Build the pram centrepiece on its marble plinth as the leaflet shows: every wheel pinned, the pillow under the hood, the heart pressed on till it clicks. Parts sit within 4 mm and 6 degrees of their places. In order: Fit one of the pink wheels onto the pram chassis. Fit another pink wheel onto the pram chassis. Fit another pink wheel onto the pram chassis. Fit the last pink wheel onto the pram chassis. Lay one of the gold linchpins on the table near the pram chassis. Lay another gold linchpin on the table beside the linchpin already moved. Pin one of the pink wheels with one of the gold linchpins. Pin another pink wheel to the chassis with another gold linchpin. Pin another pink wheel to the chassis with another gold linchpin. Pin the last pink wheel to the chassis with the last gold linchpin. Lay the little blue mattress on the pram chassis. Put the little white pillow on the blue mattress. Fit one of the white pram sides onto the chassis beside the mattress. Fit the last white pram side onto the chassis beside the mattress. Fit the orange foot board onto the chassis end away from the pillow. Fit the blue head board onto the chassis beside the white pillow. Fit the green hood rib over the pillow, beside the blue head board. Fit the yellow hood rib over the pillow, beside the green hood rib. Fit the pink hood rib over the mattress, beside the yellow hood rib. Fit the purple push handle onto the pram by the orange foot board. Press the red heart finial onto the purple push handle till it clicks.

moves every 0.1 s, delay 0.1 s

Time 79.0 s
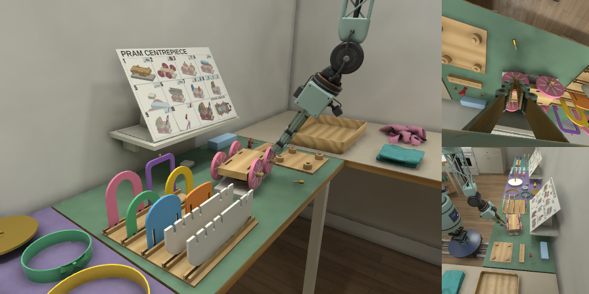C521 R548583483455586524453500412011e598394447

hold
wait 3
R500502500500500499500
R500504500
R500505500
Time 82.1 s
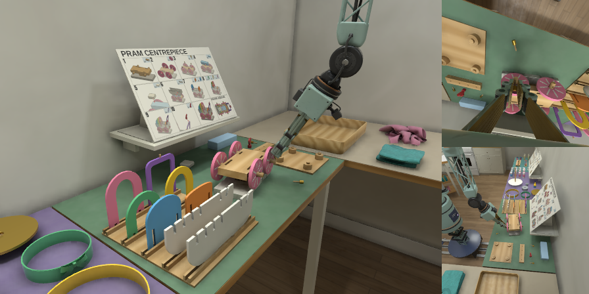C521 R548586483455586523453500412011e596396449

R501502501
R502503501
R503503500
hold
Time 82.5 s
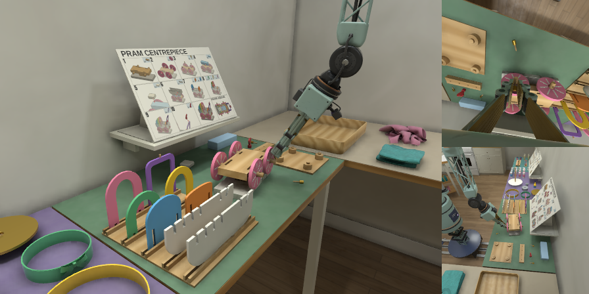C521 R548586483455586523454500411011e596396449

R502503499
R500501499
R500501499
R500502500
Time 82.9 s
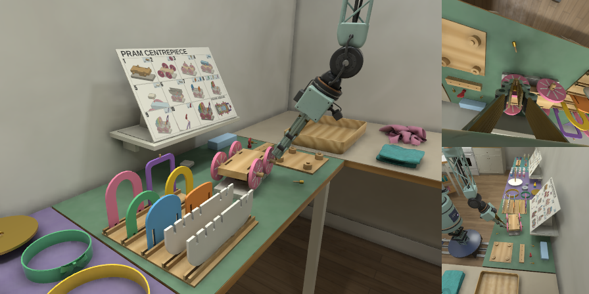C521 R549586483456587523453500412011e596396449

R500503500
R499503500
R499503500
R500503500
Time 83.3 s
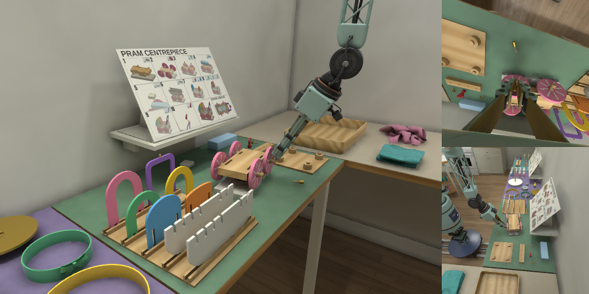C521 R549587483456587523453500412011e596397450

hold
R500503500
R500503500
hold
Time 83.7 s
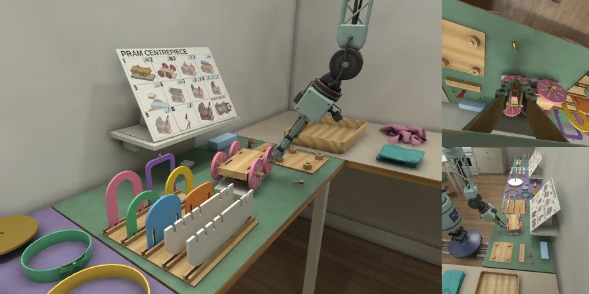C521 R549588483456587523453500412011e596397450

R500502500
R499502500
R499503500
R500503500
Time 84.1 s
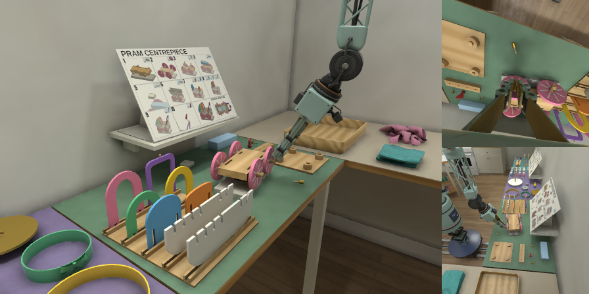C521 R549588483456587523453500412011e595398451

hold
R500502501
hold
R500502500
